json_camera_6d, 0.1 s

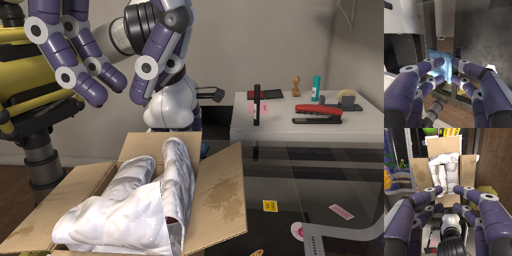R -80 -59 337, 8 91 40, -98 0 19, 28, tips 30 -27 235, 29 27 234, -29 27 234, -29 -27 235. L -21 55 715, 13 69 72, -14 73 -67, 18, tips 30 21 234, 29 -22 235, -29 -22 234, -29 22 234. Camera 1125, -7 -91 -40
{"right": {"position": [-0.080, -0.059, 0.337], "rotation": [-0.178, 0.407, -0.896, -0.981, -0.003, 0.194], "gripper": 0.028, "thumb": [0.030, -0.027, 0.235], "index": [0.029, 0.027, 0.234], "middle": [-0.029, 0.027, 0.234], "ring": [-0.029, -0.027, 0.235]}, "left": {"position": [-0.021, 0.055, 0.715], "rotation": [0.981, 0.008, -0.193, -0.138, 0.728, -0.672], "gripper": 0.018, "thumb": [0.030, 0.021, 0.234], "index": [0.029, -0.022, 0.235], "middle": [-0.029, -0.022, 0.234], "ring": [-0.029, 0.022, 0.234]}}

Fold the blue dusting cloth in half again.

{"right": {"position": [-0.080, -0.059, 0.337], "rotation": [-0.178, 0.407, -0.896, -0.981, -0.003, 0.193], "gripper": 0.028, "thumb": [0.030, -0.027, 0.235], "index": [0.029, 0.028, 0.235], "middle": [-0.029, 0.028, 0.235], "ring": [-0.029, -0.027, 0.234]}, "left": {"position": [-0.021, 0.056, 0.715], "rotation": [0.980, 0.015, -0.199, -0.149, 0.720, -0.678], "gripper": 0.031, "thumb": [0.030, 0.032, 0.235], "index": [0.029, -0.029, 0.235], "middle": [-0.029, -0.029, 0.234], "ring": [-0.029, 0.029, 0.234]}}
